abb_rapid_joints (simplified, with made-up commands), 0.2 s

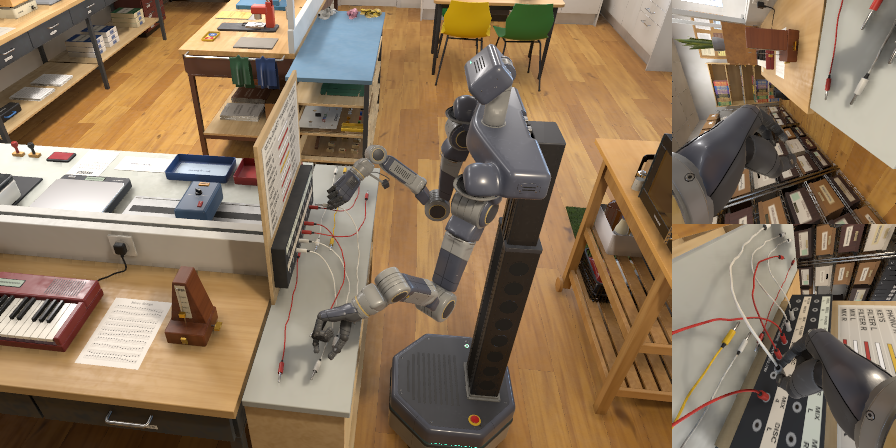R joints -7 14 8 112 31 -80 -92, 514 -116 142, 70 -9 -71, 13 99 0, 0, tips 11 37 123, 17 59 125, 7 45 62, -10 43 56, -22 42 51. L joints 52 28 0 103 25 -81 -81, 445 562 185, 25 66 -71, -93 36 0, 12, tips 15 -27 124, 15 -67 125, 6 -43 74, -10 -40 66, -22 -39 60. Torso joints 664. Base. Camera 316 1390 1222, 9 -79 -61, -99 -11 -1
T_ROB_R: MoveAbsJ [-6.9,13.8,8.1,112.3,31.3,-80.3,-91.8], v10, fine, tool0;
T_ROB_R: g_MoveTo 0.3;
T_ROB_R: Set_thumb [11.4,36.7,123.1];
T_ROB_R: Set_index [17.0,58.7,124.9];
T_ROB_R: Set_middle [6.7,45.4,62.5];
T_ROB_R: Set_ring [-10.4,43.2,55.6];
T_ROB_R: Set_little [-21.9,41.7,50.5];
T_ROB_L: MoveAbsJ [51.9,28.5,0.1,102.8,24.7,-80.5,-81.2], v10, fine, tool0;
T_ROB_L: g_MoveTo 12.4;
T_ROB_L: Set_thumb [15.4,-27.5,124.4];
T_ROB_L: Set_index [14.9,-66.6,125.0];
T_ROB_L: Set_middle [6.5,-43.1,73.8];
T_ROB_L: Set_ring [-9.7,-40.3,65.9];
T_ROB_L: Set_little [-21.7,-39.0,59.5];
Set_torso [663.7];
Set_base [0.0,0.0,0.0];

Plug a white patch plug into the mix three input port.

T_ROB_R: MoveAbsJ [-5.6,13.4,8.4,107.1,36.4,-78.5,-99.9], v150, fine, tool0;
T_ROB_R: g_MoveTo 0.0;
T_ROB_R: Set_thumb [15.4,45.7,121.2];
T_ROB_R: Set_index [17.0,49.7,121.9];
T_ROB_R: Set_middle [6.6,45.2,62.0];
T_ROB_R: Set_ring [-10.5,43.5,55.4];
T_ROB_R: Set_little [-21.2,40.9,50.9];
T_ROB_L: MoveAbsJ [51.9,28.5,0.1,102.8,24.7,-80.5,-81.3], v10, fine, tool0;
T_ROB_L: g_MoveTo 12.6;
T_ROB_L: Set_thumb [15.3,-27.6,124.4];
T_ROB_L: Set_index [14.7,-66.1,124.9];
T_ROB_L: Set_middle [6.4,-43.3,73.8];
T_ROB_L: Set_little [-21.5,-39.0,59.6];
Set_base [0.2,0.0,0.0];
